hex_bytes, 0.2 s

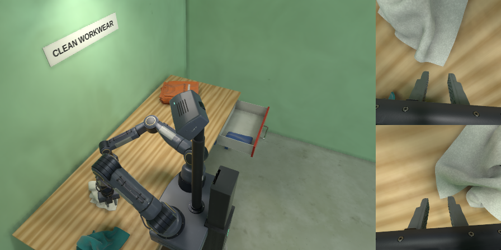R -508 1308 968, -3 100 -5, -62 -6 -79, 32. L -455 1305 735, -5 100 -1, 95 5 30, 33. Base. Camera 2184, 0 68 73, 100 1 0

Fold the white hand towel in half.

7DA8298747F97F270DB4583081188A80F82297FB3A800800800
